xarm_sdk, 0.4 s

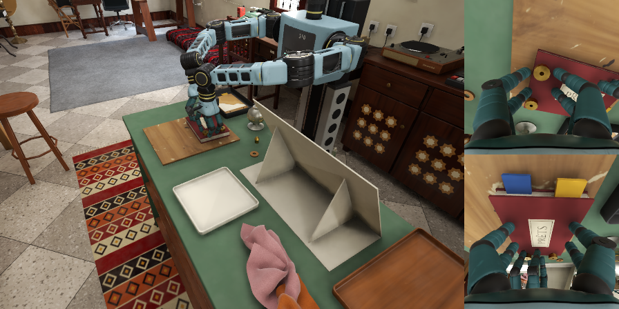R 539 -33 56, 0 40 -92, -100 -1 0, 80, tips 19 -48 131, 19 49 131, -19 48 132, -19 -48 131. L 560 73 51, 0 0 -100, 24 -97 0, 33, tips 18 25 131, 19 -24 131, -19 -24 131, -19 24 131. Base. Camera 892 888 621, -37 -69 -62, -88 47 0
right.set_servo_cartesian([538.5, -33.0, 55.9, -179.7, 23.3, -89.1])
right.set_gripper_position(613)
right.move_thumb(18.7, -48.1, 131.0)
right.move_index(18.6, 48.5, 130.7)
right.move_middle(-18.6, 48.2, 131.6)
right.move_ring(-18.6, -47.7, 130.8)
left.set_servo_cartesian([560.3, 73.3, 51.0, 179.8, -0.1, 14.1])
left.set_gripper_position(252)
left.move_thumb(18.2, 24.9, 131.2)
left.move_index(18.6, -24.4, 131.2)
left.move_middle(-18.6, -23.9, 130.9)
left.move_ring(-18.6, 24.4, 131.0)
base.move(0.0, 0.0, 0.0)

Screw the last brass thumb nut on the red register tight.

right.set_servo_cartesian([538.0, -33.0, 46.1, -180.1, 23.7, -89.1])
right.set_gripper_position(499)
right.move_thumb(19.6, -44.4, 131.7)
right.move_index(18.6, 43.4, 132.5)
right.move_middle(-18.6, 48.5, 131.5)
right.move_ring(-18.6, -47.8, 130.7)
left.set_servo_cartesian([575.8, 60.0, 50.5, 179.9, 0.0, 80.1])
left.move_thumb(18.1, 24.7, 131.1)
left.move_index(18.6, -24.5, 131.2)
left.move_middle(-18.6, -23.7, 131.0)
left.move_ring(-18.6, 24.1, 131.1)
base.move(0.1, 0.1, 0.0)
